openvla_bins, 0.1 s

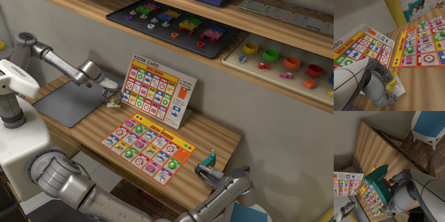R 152 251 1139, -81 -46 37, 13 47 87, 45, tips 14 22 137, 29 105 137, 9 62 127, -12 63 126. L -309 -57 1470, -10 73 68, -99 -2 -12, 41, tips 14 -22 134, 25 -79 136, 7 -79 135, -11 -46 60. Base. Camera 1063, 9 -73 -68

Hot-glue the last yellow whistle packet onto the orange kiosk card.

128 128 128 128 128 128 75 128 128 128 128 128 128 128 128 128 128 128 128 141 138 119 129 122 122 66 128 128 128 128 128 128 128 128 128 128 128 128 128 128 128
